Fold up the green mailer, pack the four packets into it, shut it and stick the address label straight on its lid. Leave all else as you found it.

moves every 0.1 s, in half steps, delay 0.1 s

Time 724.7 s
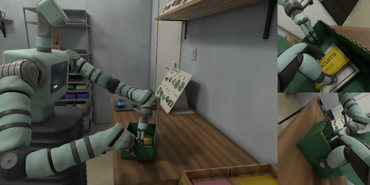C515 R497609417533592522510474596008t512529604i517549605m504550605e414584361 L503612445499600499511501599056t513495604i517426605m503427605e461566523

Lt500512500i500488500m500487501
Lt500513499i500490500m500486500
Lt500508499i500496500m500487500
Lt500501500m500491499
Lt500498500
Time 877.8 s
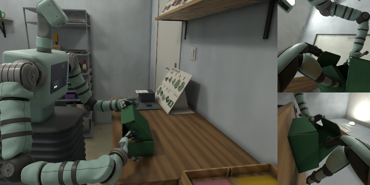C515 R498602414564548560482434573081t512490603i517589604m504590605e404599377 L485589474529526408554575538074t513504604i518417605m503417605e418602543

Ri501501499
L499498502t499500500
hold
Ri501499500
hold
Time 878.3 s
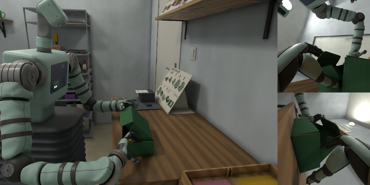C515 R498603415565548560482434573081t512490603i518589603m504590605e403599377 L485590474531525408556573539075t512505604i518417605m503417605e418602542

Ri501497501
Ri500495502 Li500503501
R499498502i500494502
Ri500494502 Lt500499501
Ri500495501
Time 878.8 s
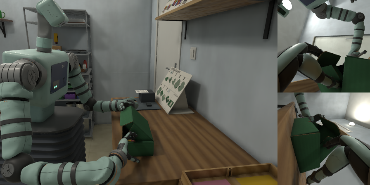C515 R498603415565548560482434573081t512490603i518582606m504590605e403599377 L485590474530525408556573539075t512505604i518417605m503417605e418602542

Lt500498501
hold
Ri500507499m500501501 Lt500499500m500501500
Ri500510498 Lt500496501i500504501m500503500
Lt500492501i500507501m500504500
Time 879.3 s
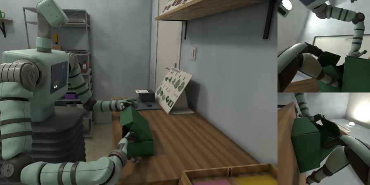C515 R498603415565548560482434573081t513490603i518581606m504590605e403599377 L485590474530525408556573539074t512504605i518417605m503417605e418602543

Ri500508498 Lt500490501i500508501m500504500
Ri500507498 Lt500492501
Ri500506498 Lt500497500i500505500
Lt500500499i500503500
Lt500502499i500502500
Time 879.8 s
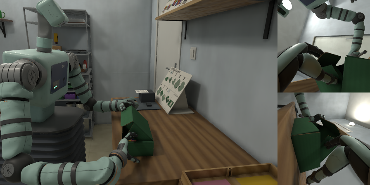C515 R498603415565548560482434573081t512490603i517590604m504590606e403599377 L485590474530525408556573539064t512498606i518420606m503421605e418602542

Lt500503499i500501500m500499500
Ri501502499
Lt500502500i500501500
Lt500502500
Ri501502499 Li500501500
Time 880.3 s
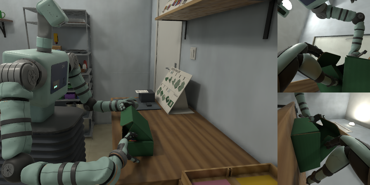C515 R498603415565548560482434573081t512490603i518589604m504590606e403599377 L485590474530525408556573539069t512501605i517419605m503421605e418602542

Lt501502500
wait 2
Lt500501500
Ri500504498
hold
Ri500505498
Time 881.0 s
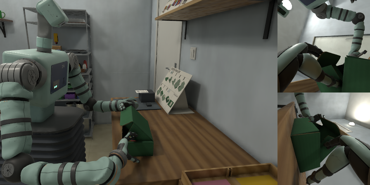C515 R498603415565548560482434573081t512490603i518588605m504590606e403599377 L485590474530525408556573539072t513504605i517418605m503420605e418602542

hold
hold
hold
hold
hold
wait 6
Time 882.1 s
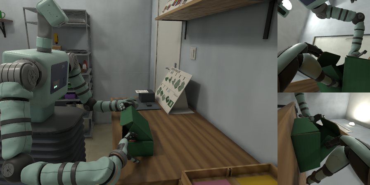C515 R498603415565548560482434573081t512490603i518590604m504590606e403599377 L485590474530525408556573539072t513504605i517418605m503420605e418602543

hold
Ri500503499
hold
hold
Ri500502499
hold
hold
Ri500501500
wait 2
Ri500501500
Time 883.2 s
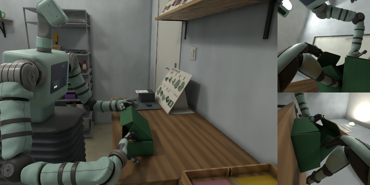C515 R498603415565548560482434573081t512489603i518590604m504590606e403599377 L485590474530525408556573539072t512504605i517418605m503420605e418602542

Ri500500499
hold
hold
Ri500502499
hold
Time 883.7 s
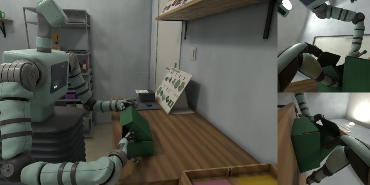C515 R498603415565548560482434573081t512489603i517587605m504590606e403599377 L485590474530525408556573539072t512504605i517418605m503420605e418602542

Ri501504499
hold
Ri501505498
hold
hold
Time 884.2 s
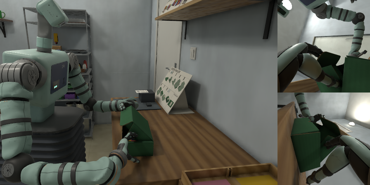C515 R498603415565548560482434573081t512490603i518589604m504590606e403599377 L485590474530525408556573539072t512504605i517418605m503420605e418602543

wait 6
Ri500502499
hold
Ri500500499
Ri500499500
Ri500497501
Ri500496501
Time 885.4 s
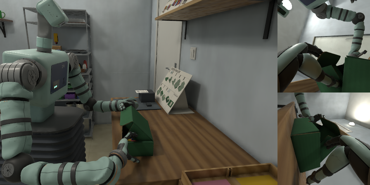C515 R498603415565548560482434573081t512490603i518589603m504590606e403599377 L485590474530525408556573539072t512504605i517418605m503420605e418602542

Ri500495502
Ri500495502
Ri500495501
Ri500496501
Ri500499500
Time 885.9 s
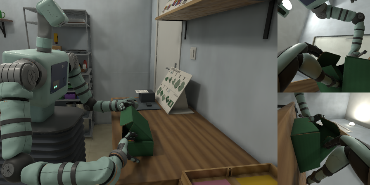C515 R498603415565548560482434573081t512490603i517581606m503590606e403599377 L485590474530525408556573539072t512504605i517418605m503420605e418602542

Ri500507499
Ri500508498m500500499
Ri500508498
Ri501505498
Ri501505498
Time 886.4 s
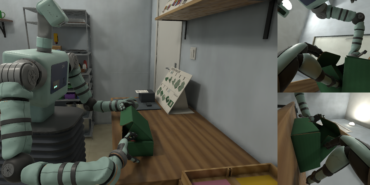C515 R498603415565548560482434573081t513490603i517586605m504590605e403599377 L485590474530525408556573539072t512504605i517418605m503420605e418602543

Ri501505498
Ri501506498
hold
Ri501506497
hold
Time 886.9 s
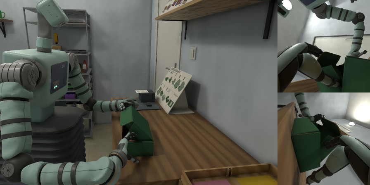C515 R498603415565548559482434573081t512490603i518590604m504590605e403599377 L485590474530525408556573539072t512504605i517418605m503420605e418602543

hold
hold
hold
Ri500504498
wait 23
Ri500503498
Ri500503498
Ri500503498
Ri500504498
hold
Ri500505497
hold
Ri500505497
Ri501505497
Ri501506497
Ri501506497
hold
